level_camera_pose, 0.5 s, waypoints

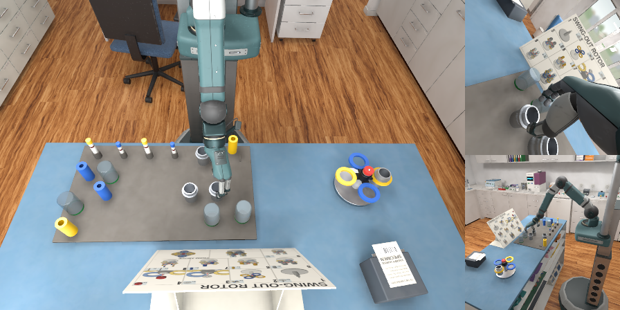R -13 763 412, -15 99 -7, 30 -2 -95, 51, tips 15 14 124, 21 80 126, 4 80 125. Base. Camera 862, 3 83 56, 100 -4 0
R497691353485599493530498405051t500500500i500500500m500500500 B500500500

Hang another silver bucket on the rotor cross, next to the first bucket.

R497697353485599493530498405051t500499500i500501500m500501500
